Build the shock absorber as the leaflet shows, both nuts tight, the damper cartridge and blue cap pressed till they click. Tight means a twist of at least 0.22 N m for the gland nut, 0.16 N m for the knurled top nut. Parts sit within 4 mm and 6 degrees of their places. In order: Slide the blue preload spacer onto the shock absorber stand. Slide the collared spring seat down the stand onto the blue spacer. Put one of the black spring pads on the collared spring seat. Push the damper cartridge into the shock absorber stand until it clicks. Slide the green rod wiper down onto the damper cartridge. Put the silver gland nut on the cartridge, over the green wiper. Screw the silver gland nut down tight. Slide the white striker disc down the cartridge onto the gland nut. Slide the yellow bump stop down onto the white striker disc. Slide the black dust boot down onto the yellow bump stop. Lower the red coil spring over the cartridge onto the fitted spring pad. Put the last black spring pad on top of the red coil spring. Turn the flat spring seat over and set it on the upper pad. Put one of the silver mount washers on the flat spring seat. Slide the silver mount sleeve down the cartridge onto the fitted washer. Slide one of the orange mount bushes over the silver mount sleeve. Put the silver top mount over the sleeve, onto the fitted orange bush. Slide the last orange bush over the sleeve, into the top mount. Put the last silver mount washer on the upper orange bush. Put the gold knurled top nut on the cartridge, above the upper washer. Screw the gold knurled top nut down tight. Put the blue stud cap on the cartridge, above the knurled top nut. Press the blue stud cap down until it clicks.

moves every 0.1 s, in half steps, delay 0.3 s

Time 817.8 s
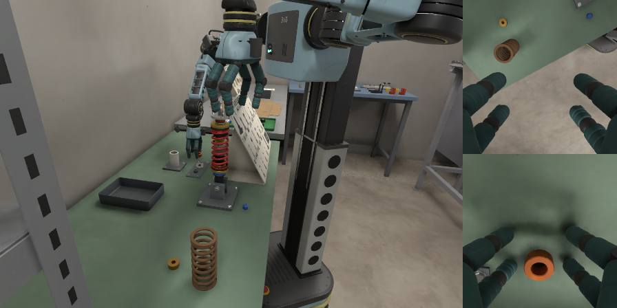C524 R457625532498600502506498600043t519471631i519530631m481530631r481470631e477512576 L504531376502600504569496573063t518539631i519460631m481460631r481540631e577488359

Rt500513495i500480492m500479492r500521492
Rt500517492i500473487m500471487r500529487
Rt500511495i500483492m500475489r500525489
Rt500490505i500514507m500498501r500502501
Ri500516507
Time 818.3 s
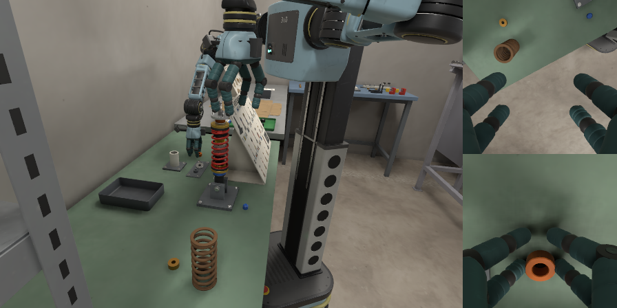C524 R457625532498600502506499600006t519488628i519510627m481521630r481479630e477512576 L504531376502600504569496572063t518539631i519460631m481460631r481540631e577488359

Rt500491504m500497501r500503501
Rm500495500
R502498500r500505499
R502494500m500494499r500506499
R502488502
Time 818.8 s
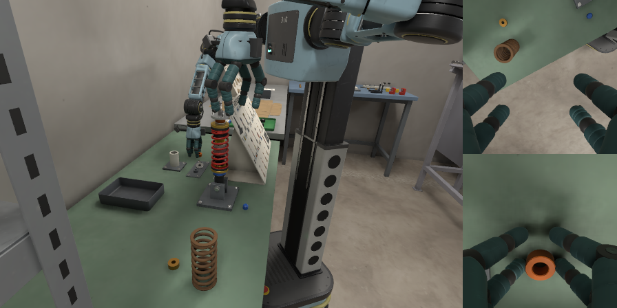C524 R457625532498600502506499600020t519481631i519517630m481522632r481478632e477512576 L504531376502600504569496572063t518539631i519460631m481460631r481540631e577488359

R502478502m500493498r500507498
R500470502
R500470502m500492498r500508498
hold
Rm500491497r500508497
R502496500r500509497
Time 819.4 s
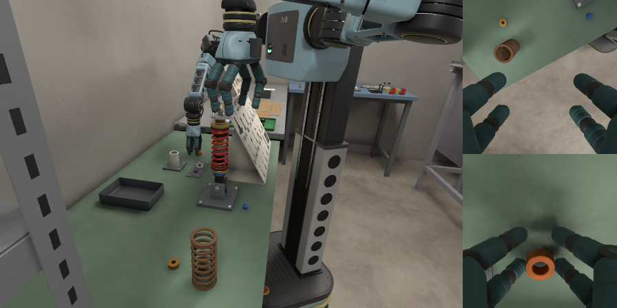C524 R457622532497600502506499600022t519481631i519519631m481522632r481478632e478510578 L504531376502600504569496572063t518539631i519460631m481460631r481540631e577488359

Rm500490497
Rm500490497r500510497
hold
R494494498m500489496r500511496
R480484496
R466466484m500488496r500512496
R460444468m500488496
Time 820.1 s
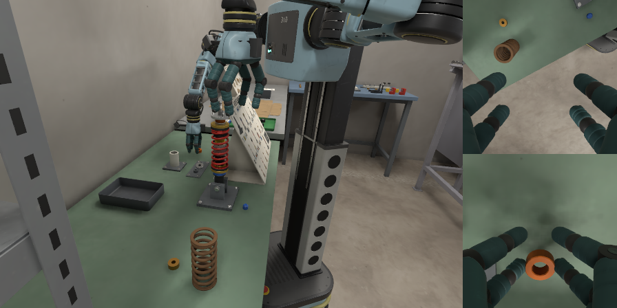C524 R457620532498600502506499600022t519481631i519519631m481521632r481478632e478509579 L504531376502600504569496572063t518539631i519460631m481460631r481540631e577488359

R465422448
R477404430500502500500m500487496r500513496
R493394418e476464478
R509390408m500486496r500514496
R523390404500502500500m500486495
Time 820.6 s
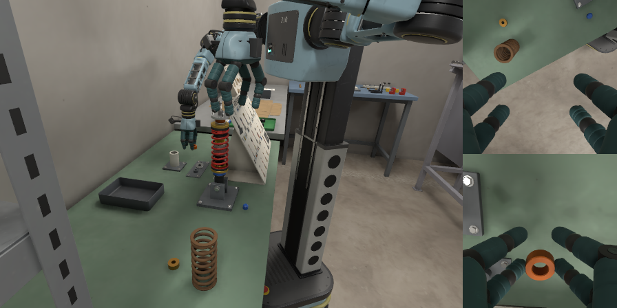C524 R451611526497600502506499600022t519481631i519519631m481521631r481479631e476505577 L504531376502600504569496573063t518539631i519460631m481460631r481540631e577488359

R535394404
R541396406m500485495r500515496
R545398405500502498500r500515495
R545398405m500485495r500516495
R547398405500504498500e469466432
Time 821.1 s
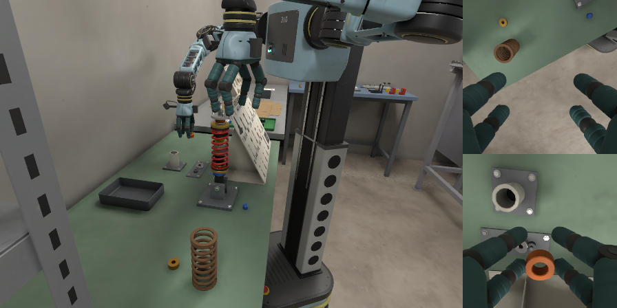C524 R453592510497600502508499600022t519481631i519519631m481521631r481479631e472500573 L504531376502600504569496573063t518539631i519460631m481460631r481540631e577488359

R549402403m500484495r500517495
R553404401
R555406401500502500500r500517494
R557406403500502500500m500483495r500518494
R559406403
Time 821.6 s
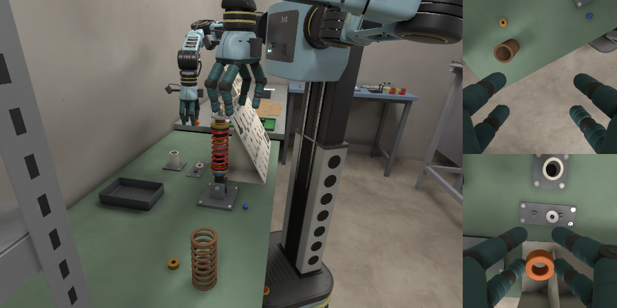C524 R461572491497600502510499600022t519481631i519519631m481521631r481479632e466494562 L504531376502600504569496573063t518539631i519460631m481460631r481540631e577488359

R561406403500502500500m500482494
R563412401
R565416399500502500500r500519493e507458388
R565424401m500481493
R563434405498502498500
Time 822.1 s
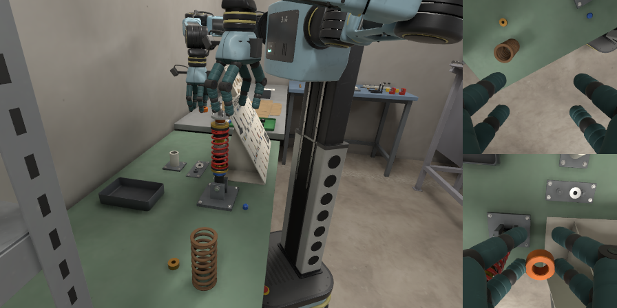C524 R472553471497600502511498599022t519481631i519519631m481521632r481479632e462487544 L504531376502600504569496572063t518539631i519460631m481460631r481540631e577488359

R555452417498502498500
R543474435m500480493r500520493
R531490454498502500500r500520492
Rm500480492
R508500490m500479492r500521492
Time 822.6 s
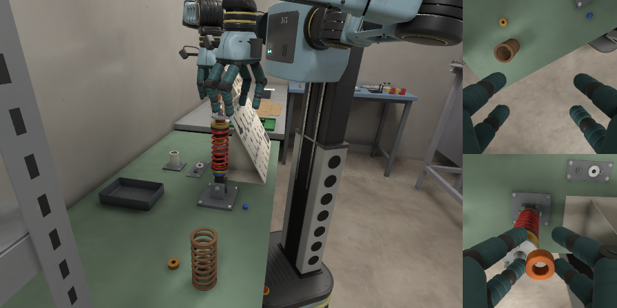C524 R485538450498600503512497599022t519481631i519519631m481521632r481479632e466480520 L504531376502600504569496572063t518539631i519460631m481460631r481540631e577488359

hold
hold
Rm500478492
Rm500478491r500521491
Rr500522491
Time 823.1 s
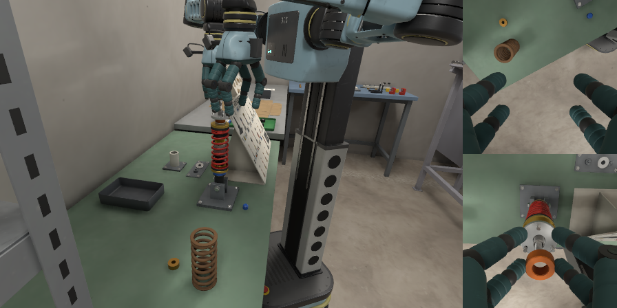C524 R487538445498600502513498599022t519481631i519519631m481521632r481479631e467480517 L504531376502600504569496572063t518539631i519460631m481460631r481540631e577488359

Rm500477491
R502498506
hold
Rr500523491
Rm500476490
Rr500523490
hold
Rm500475490
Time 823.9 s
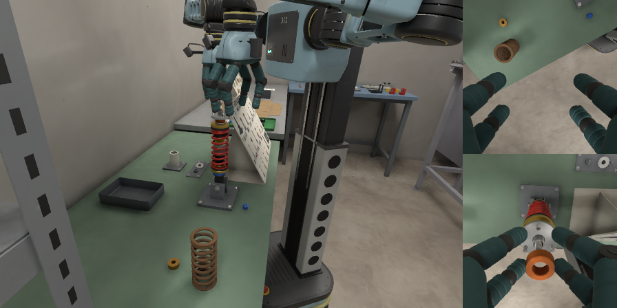C524 R488538445498600502513498599022t519481631i519519631m481521632r481480631e467480517 L504531376502600504569496572063t518539631i519460631m481460631r481540631e577488359

R500500502m500475489r500524490
R498502500
R498506500
R498512500m500474489
R498518500
R498522500r500525490
R500526502m500474488r500525489
R502526502m500473488
R502524504
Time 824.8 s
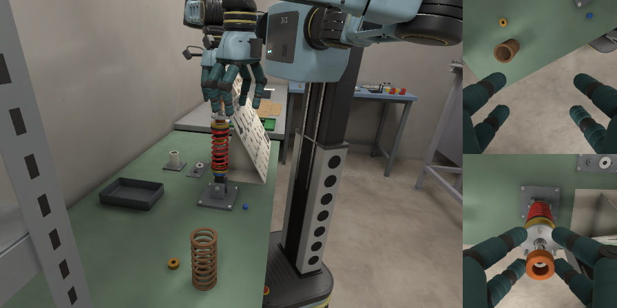C524 R487540445498600502513498599022t519481631i519519631m481521631r481480631e467481516 L504531376502600504569496572063t518539631i519460631m481460631r481540631e577488359

R502520502r500526489
R502516502
R502514502m500472488
R500510502m500472487r500526488
R500510502r500527488
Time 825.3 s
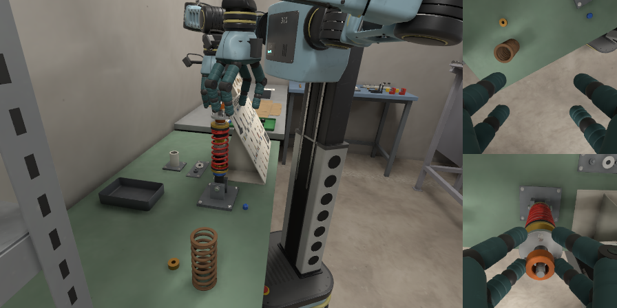C524 R487545445498600502513498599022t519481631i519519631m481521631r481480631e467483516 L504531376502600504569496572063t518539631i519460631m481460631r481540631e577488359

R500508502
R500510502m500471487
R502514504
R502516502
R502518502m500471487
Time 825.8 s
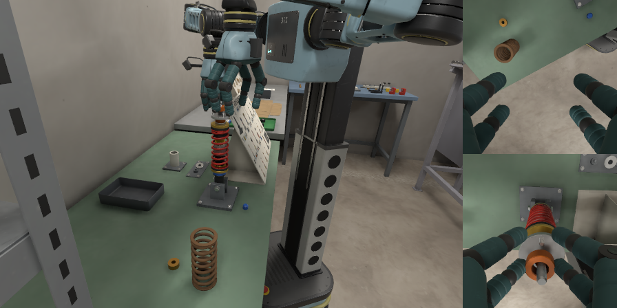C524 R487547444498600502513498599022t519481631i519519631m481520631r481479631e467484516 L504531376502600504569496572063t518539631i519460631m481460631r481540631e577488359

R502518502r500528487
R502518502r500529487
hold
R502514500t500494500i500507500m500478490r500524489
Rt500488500i500512501m500485493r500518491
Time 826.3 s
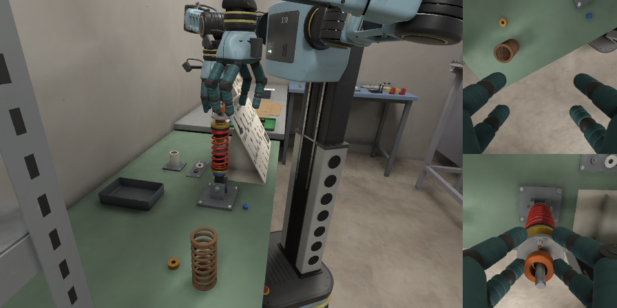C524 R487548445498600502513498599022t519481631i519519631m481519630r481478631e467485516 L505531376502600504569496572063t518539631i519460631m481460631r481540631e577488359

Ri500511500m500487494r500516491
Ri500507500m500489496r500515493
Rm500490497r500513495
Rm500492498r500511496
Rm500494499r500507498
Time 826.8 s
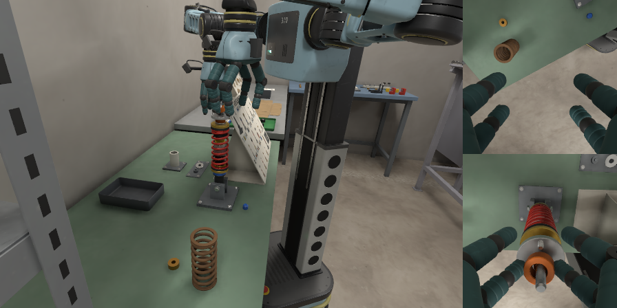C524 R487549445499600502513498599043t519470631i519529631m481520628r481478629e467485516 L504531376502600504569496572063t518539631i519460631m481460631r481540631e577488359

Rm500496500r500505499
Rm500497500r500503500
Rm500498500r500501500
Rm500499500r500499501
Rm500500501r500497501
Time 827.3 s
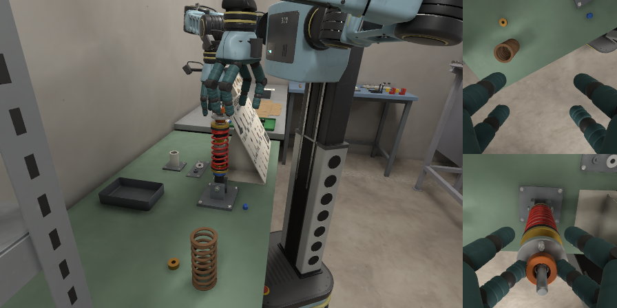C524 R487550444498600502513498599046t519469631i519531631m481523630r481480628e467485515 L504531376502600504569496573063t518539631i519460631m481460631r481540631e577488359

Rm500502501r500496501
Rm500503501r500495501
Rm500504501r500493502
Rm500506500r500494501
Rm500505500r500495501
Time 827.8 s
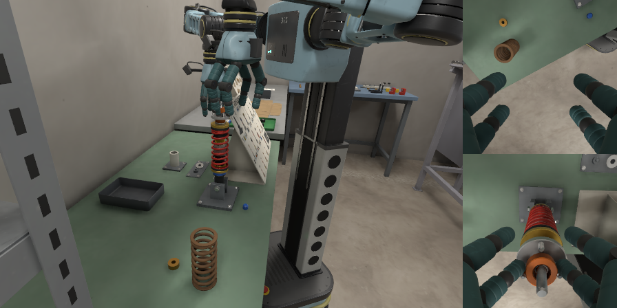C524 R487550444498600502513498599046t519469631i519531631m481525631r481476630e467486515 L504531376502600504569496572063t518539631i519460631m481460631r481540631e577488359

hold
hold
hold
R500482502
R496466504t500499500i500501500m500502500r500499500
R476450508500496500500
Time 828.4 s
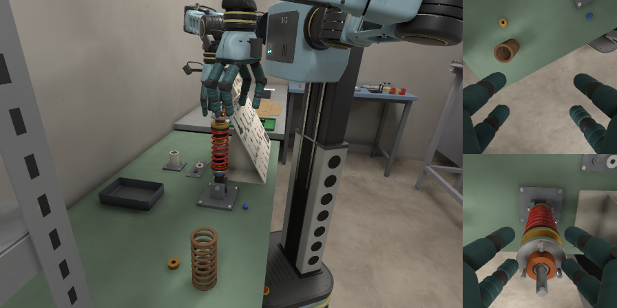C524 R487550444498600502513498599046t519469631i519531631m481530631r481469631e467485515 L504531376502600504569496572063t518539631i519460631m481460631r481540631e577488359

R450450513500490500500m500501500
R422476527500478500500
R401514541500466500500
R395552553500456500500
R397578559500452500500
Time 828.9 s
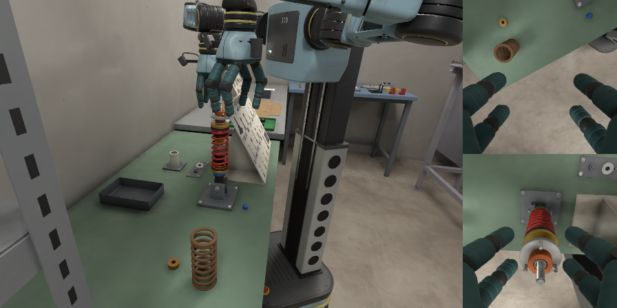C524 R480543446498600502508498600047t519468631i519532631m481532631r481468631e466483519 L505531376502600504569496572063t518539631i519460631m481460631r481540631e577488359

R409594559500450500500
R417604561500450502500
R429610563500450502500
R437614565498450502500
R447618567498450502500
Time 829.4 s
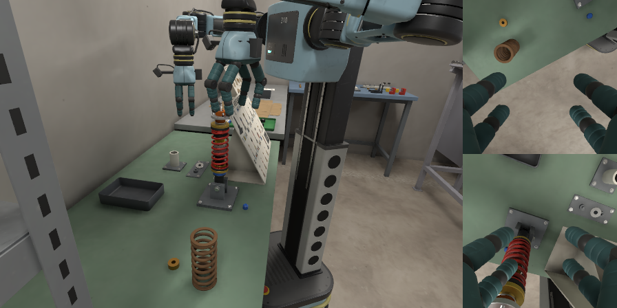C524 R462555454498600501481498598048t519468631i519532631m481532631r481468631e463488528 L504531376502600504569496572063t518539631i519460631m481460631r481540631e577488359

R453622569498450502500
R463624574500448502500
R475624578500448502500
R489624582500450502500
R505622584500450500500e512542538
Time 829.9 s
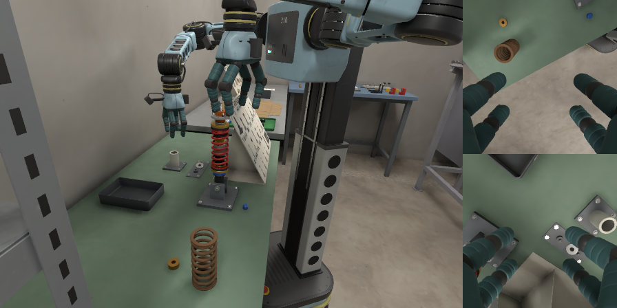C524 R448580467498600500446499584048t519468631i519532631m481532631r481468631e463500538 L504531376502600504569496572063t518539631i519460631m481460631r481540631e577488359

R527616584498450500500
R549606585498450500500
R569588579500452502500
R581570571500456500500
R577548557500464500500
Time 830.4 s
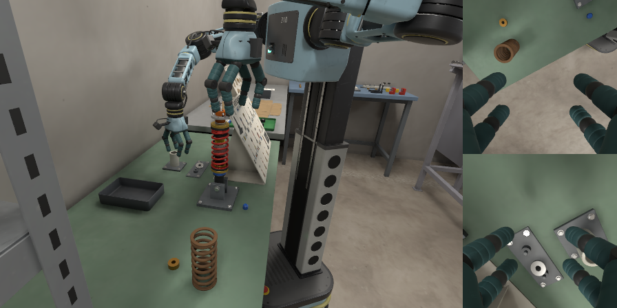C524 R448602481498600499423499563048t519468631i519532631m481532631r481468631e465508544 L504531376502600504569496572063t518539631i519460631m481460631r481540631e577488359

R567532545500472500500
R546518529500482500500
hold
hold
R504500504
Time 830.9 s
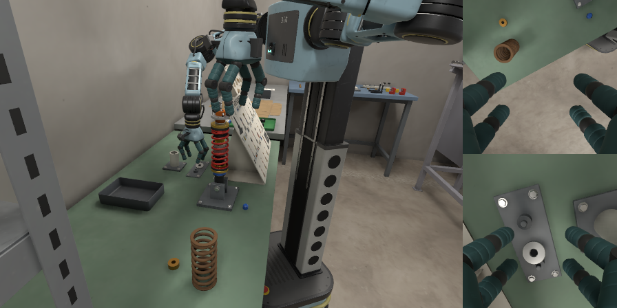C524 R462614492497600499409498541048t519468631i519532631m481532631r481468631e467512553 L504531376502600504569496572063t518539631i519460631m481460631r481540631e577488359

hold
hold
R504506504500486500500
R508512504500470500500
R510518506500458500500
R510522506500454500500
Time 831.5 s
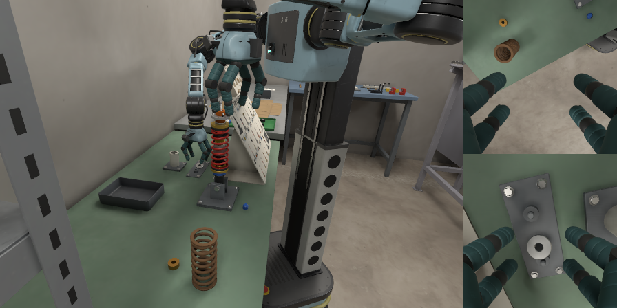C524 R464615493497600498407498537048t519468631i519532631m481532631r481468631e468512554 L504531376502600504569496572063t518539631i519460631m481460631r481540631e577488359

R508532504498460500500
R508540504500468500500
R506540504500480500500
R504532504
R504520504
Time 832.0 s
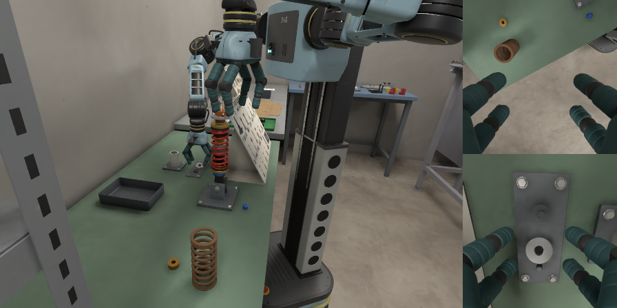C524 R466620493498600498401498511048t519468631i519532631m481532631r481468631e468514551 L504531376502600504569496572063t518539631i519460631m481460631r481540631e577488359

R502510502
R502504502
hold
hold
Rt500512500i500488500m500488500r500512500
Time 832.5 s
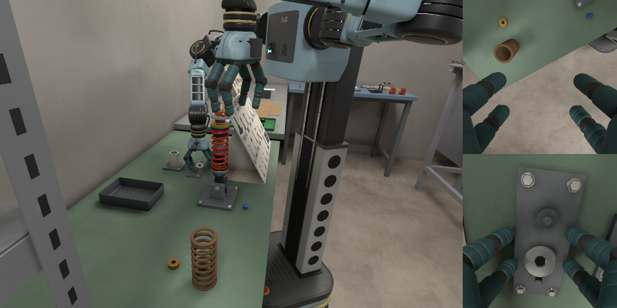C524 R466624494498600498400498506048t519468631i519532631m481532631r481468631e468516550 L504531376502600504569496572063t518539631i519460631m481460631r481540631e577488359

hold
Rt500511500i500489500m500489500r500511500
Rt500507498i500490497m500490497r500511497
Rt500505498i500491497m500489497r500512496
Rt500507497i500489496m500485495r500516495
Rt500506498i500491497m500486495r500515495
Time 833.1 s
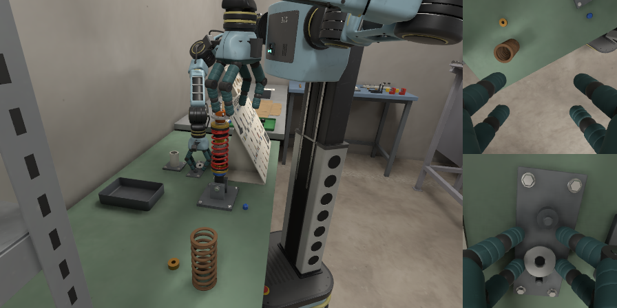C524 R466624494498600498400498506026t519479631i519521631m481523631r481477632e468516550 L504531376502600504569496573063t518539631i519460631m481460631r481540631e577488359

Rt500505499i500493498m500485495r500516495
Rt500494503i500508504m500505503r500495503
Ri500511505m500509504r500490504
R502496502i500512504r500490503
R502494502i500506501r500495501
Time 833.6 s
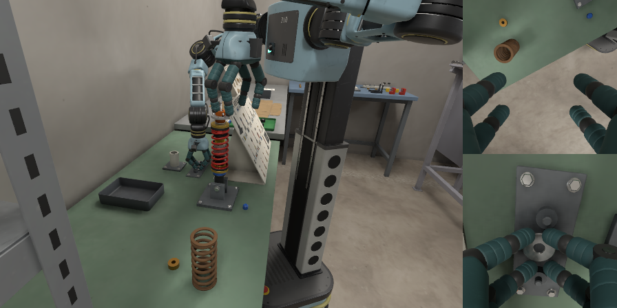C524 R466624494498600498400498507005t519489628i519510627m481509627r481491627e468516550 L504531376502600504569496572063t518539631i519460631m481460631r481540631e577488359

R500490502i500502500
R502484502i500499500
R502476502i500498500
R502468502
R500470502
